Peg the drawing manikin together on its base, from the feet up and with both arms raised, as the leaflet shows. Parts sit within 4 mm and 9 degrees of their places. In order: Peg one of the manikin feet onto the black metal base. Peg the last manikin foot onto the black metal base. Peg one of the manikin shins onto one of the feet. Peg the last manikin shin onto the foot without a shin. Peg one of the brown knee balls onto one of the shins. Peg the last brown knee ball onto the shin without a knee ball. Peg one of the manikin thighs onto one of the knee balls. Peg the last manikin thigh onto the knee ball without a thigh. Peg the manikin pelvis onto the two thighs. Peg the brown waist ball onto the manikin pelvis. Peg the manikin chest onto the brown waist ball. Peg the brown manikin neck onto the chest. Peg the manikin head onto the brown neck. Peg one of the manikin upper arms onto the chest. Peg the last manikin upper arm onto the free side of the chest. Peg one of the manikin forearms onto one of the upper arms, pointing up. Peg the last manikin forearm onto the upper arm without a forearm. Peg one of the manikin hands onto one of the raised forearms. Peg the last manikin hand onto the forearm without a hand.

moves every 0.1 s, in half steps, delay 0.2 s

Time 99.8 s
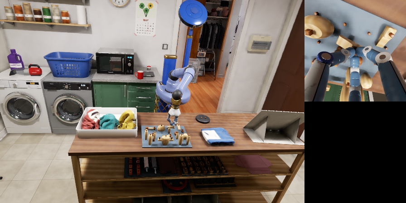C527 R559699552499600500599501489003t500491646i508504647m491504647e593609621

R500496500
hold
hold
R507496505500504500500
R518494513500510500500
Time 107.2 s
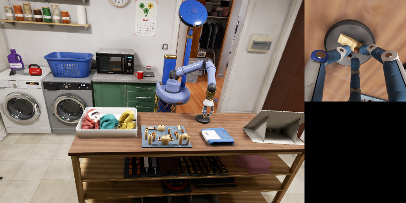C527 R640699602501600502496502400019t500483647i515509647m485509647e644603674

R444488470500522502500
R429494462500528502500e490506458
R417496456500534502500e487512448
R412498453500536502500e482512443
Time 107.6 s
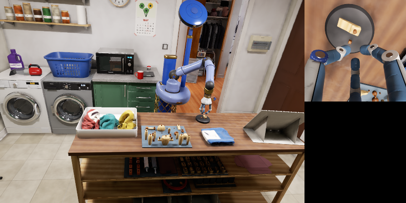C527 R631694597501600502487502401021t500482647i516509647m484509647e641601671

R414498451500536500500e478512440
R416498454500536500500e476514440
R415498456498536502500e474516442
R415498456498536502500e472516443
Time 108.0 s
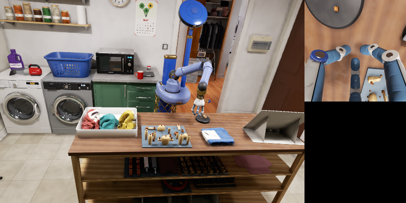C527 R612693587501600502461502408021t500482647i516509647m484510647e637603658

R417500456498536502500e468518443
R418500454498536502500e462520442
R420496454498534502500e459520444
R427496461498530500500e459516450
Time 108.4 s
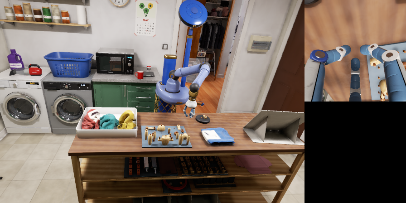C527 R594693577501600501437501423021t500482647i516509647m484510647e630607645

R438500469498526500500e463516458
R455512477500518502500
R470522484500510502500
R483528490
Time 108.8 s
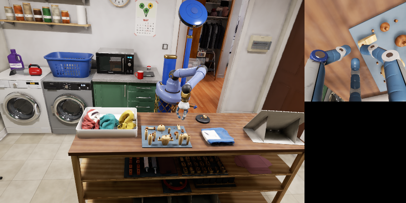C527 R577693569501600501420501440021t500482647i516509647m484510647e621611634

R494524497498500500500
R500514500
hold
R500500500
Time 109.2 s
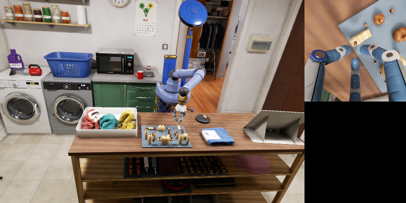C527 R573698566500600501417501444021t500482647i516509647m484510647e619615630

hold
hold
hold
Re490484501
Re469454502
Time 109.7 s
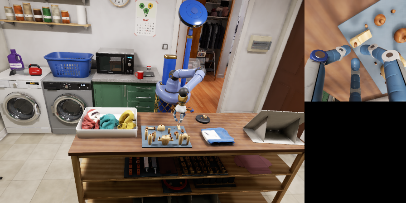C527 R573699566500600500418500443021t500482647i516509647m484510647e619615630

Re451434503
Re441432504
R500498500e439442503
Re437450503
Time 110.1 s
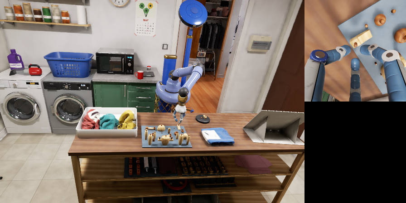C527 R573699566500600500418501443021t500482647i516509647m484510647e612606630

Re435458503
Re437464501
Re437472501
Re437478501
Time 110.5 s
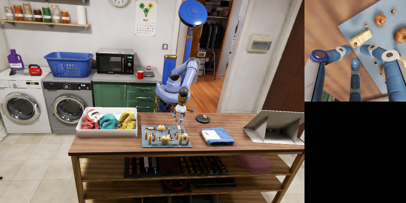C527 R573699566500600500418500443021t500482647i516509647m484510647e598595631

Re439482501
Re454488499
hold
hold
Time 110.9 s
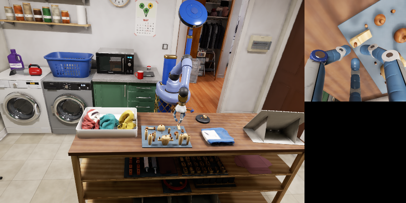C527 R573699566500600500418500443021t500482647i516509647m484510647e585589632

hold
hold
R500508500
R502518500
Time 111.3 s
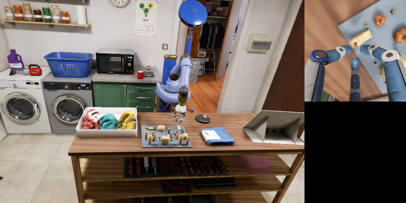C527 R573699566500600500418500443021t500482647i516509647m484510647e582589632

R502526500
R500532500
R500528500
R500516500
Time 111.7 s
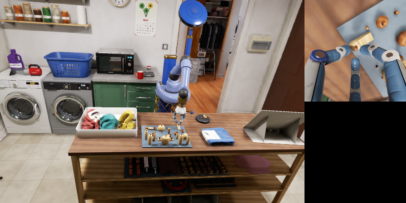C527 R574703566500600500418500443021t500482647i516509647m484510647e583591630

R500508500
hold
hold
Rt500504500i498498500m503498500
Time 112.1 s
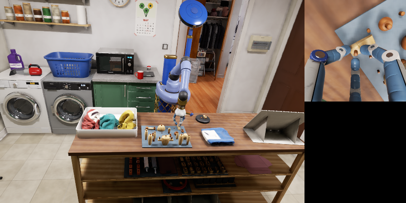C527 R574707566500600500418500443021t500482647i516509647m484510647e583593628

Rt500506500i496497500m505497500
Rt500506500i496497500
Rt500506500i495498500m505497500
Rt500502500i495498500m505497500
Rt500503498i497498498m504497498
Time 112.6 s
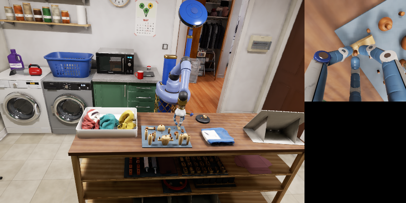C527 R574707566500600500418500443013t500487647i513507647m487508647e583593628

Rt500506496i493496495m508495494
Rt500508495i491495494m510494493
Rt500507497m507496496
R500498500i492496497m507496497
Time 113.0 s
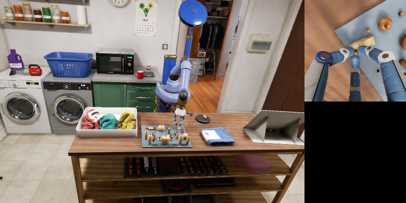C527 R574707566500600500418500443006t500490646i510506646m491505646e583593628

R498496500t500507497i492495496m508496496
R498496500
R500494500
R502488500
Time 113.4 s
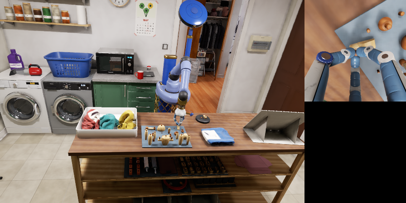C527 R573707566500600500418500443003t500491646i509505646m492505646e583593628

R500480502
R500470502
R500460500
R500462498
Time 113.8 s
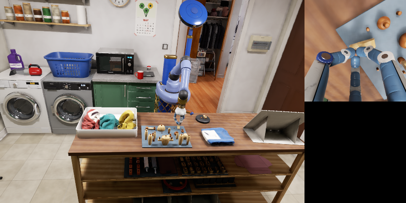C527 R573704566500600500418500443003t500491646i509505646m492505646e583591630

R500468498
R500482500
hold
hold
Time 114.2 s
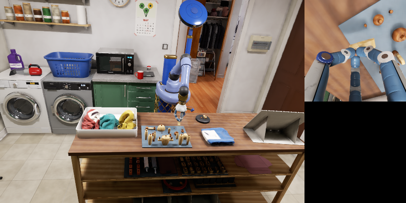C527 R573696566500600500418500443003t500491646i509505646m492505646e582588633

hold
R508498513
R518496527
R526498542
R531502551
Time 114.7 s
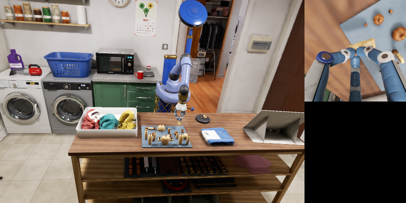C527 R574695567500600500418500443003t500491646i509505646m492505646e583587634

R526502542
R516500527
R507500511
R502500502
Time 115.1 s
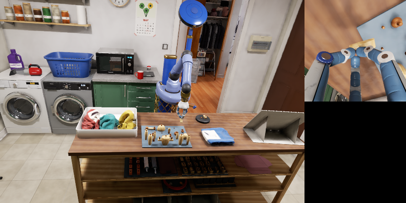C527 R580696577500600500418500443003t500491646i509505646m492505646e586582640

hold
hold
B503500500
B510497500
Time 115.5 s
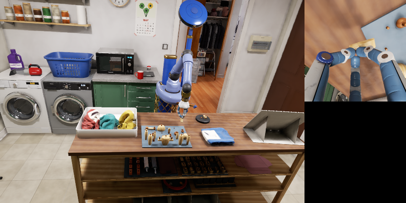C527 R581696578500600500418500443003t500491646i509505646m492505646e586581640

B519494500
B527493500
B531492500
B529492500
